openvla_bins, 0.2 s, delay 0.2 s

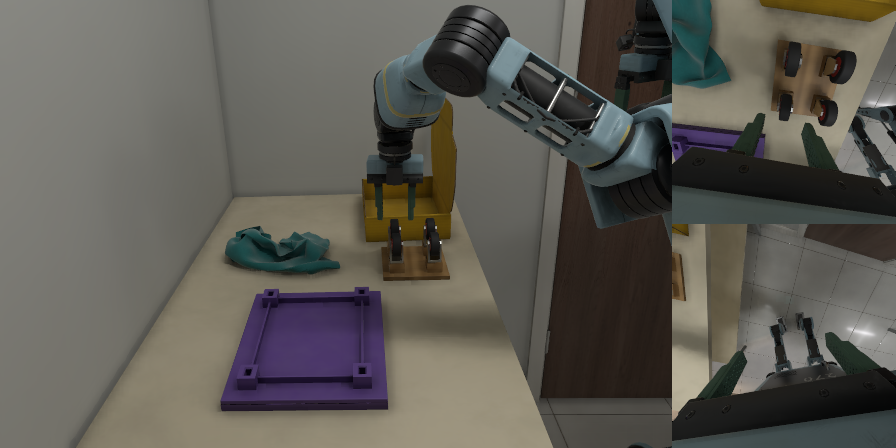R 593 -206 1095, 5 92 39, 92 -19 35, 110. L 124 -22 1175, 5 92 39, 99 1 -14, 52. Base. Camera 581, -5 -92 -39

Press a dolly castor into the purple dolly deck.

128 128 128 128 128 128 255 128 130 129 128 127 128 121 128 128 128
